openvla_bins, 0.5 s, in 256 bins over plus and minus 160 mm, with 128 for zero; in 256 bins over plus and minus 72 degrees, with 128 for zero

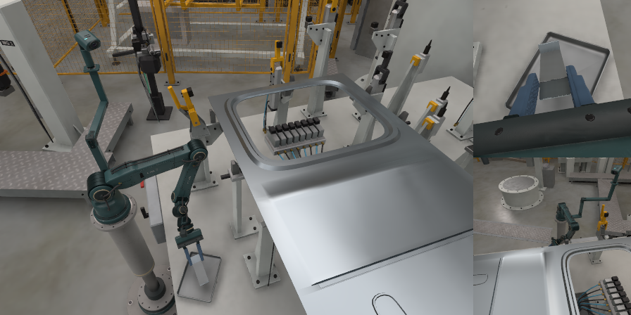R -171 436 1198, 33 94 -8, -91 29 -30, 39. Camera 1237, -1 -72 -69

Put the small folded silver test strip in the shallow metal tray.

128 153 158 126 130 128 69
